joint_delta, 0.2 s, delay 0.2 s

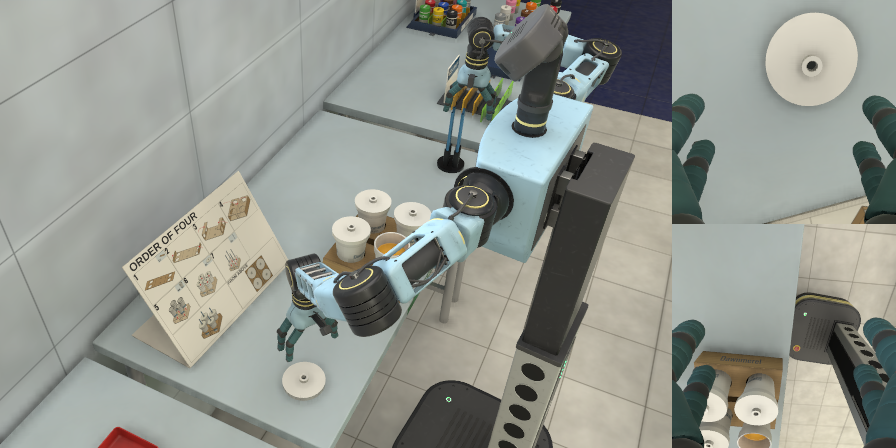R joints 98 103 -88 130 -85 99 16, 317 -397 336, 0 0 -100, -98 -19 0, 104, tips 18 -60 131, 19 60 131, -19 60 131, -19 -60 131. L joints 93 82 -128 115 -106 59 102, 349 370 112, 0 -1 -100, 42 91 -1, 104, tips 18 60 131, 19 -60 131, -19 -60 132, -19 60 131. Torso joints 844. Base. Camera -219 1170 1325, 39 -64 -66, -85 -53 0

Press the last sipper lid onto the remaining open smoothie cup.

R500499500500499500500499t500500500i500500500m500500500r500499500 L446498480428496420448500i500500500m500500500r500500500 B500500500
